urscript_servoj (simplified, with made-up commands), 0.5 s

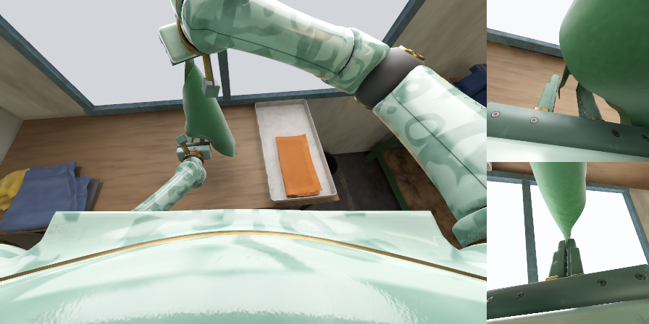R joints 76 4 -71 103 69 -104 -90, 471 117 1305, 64 38 -67, -51 86 0, 2. L joints 3 18 -39 89 111 49 -109, 481 180 967, 93 9 -34, 10 -100 0, 29. Torso joints 539. Base. Head 0 64. Camera 81 0 1556, 44 0 -90, 0 -100 0
right: servoj([1.3223, 0.0659, -1.2356, 1.8025, 1.2033, -1.8188, -1.5686])
right: rq_move(250)
left: servoj([0.0561, 0.3206, -0.6859, 1.5556, 1.9388, 0.8631, -1.9087])
left: rq_move(187)
set_torso([0.539])
set_base([0.000, 0.000, 0.0000])
set_head([-0.0014, 1.1184])

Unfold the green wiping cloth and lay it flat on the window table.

right: servoj([1.3225, 0.0658, -1.2357, 1.8028, 1.2034, -1.8197, -1.5675])
left: servoj([0.0538, 0.3174, -0.6858, 1.5513, 1.9223, 0.8602, -1.8959])
left: rq_move(229)
